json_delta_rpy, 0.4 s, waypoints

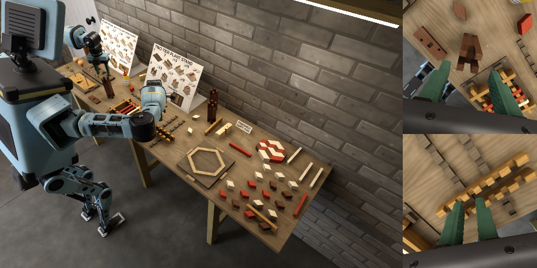R 460 -331 111, 0 0 -100, -39 -92 0, 17. L 458 152 194, 0 0 -100, 63 -77 0, 52. Base. Camera -152 -1156 1076, 51 44 -74, 65 -76 0

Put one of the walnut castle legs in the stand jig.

{"right": {"position": {"x": 0.3, "y": 0.3, "z": -0.2}}, "left": {"position": {"x": -1.1, "y": 0.0, "z": -78.7}, "rotation": {"roll": 0.4, "pitch": 0.3, "yaw": 0.0}}, "base": {"forward": -0.1, "left": 0.0, "turn_left": 0.0}}
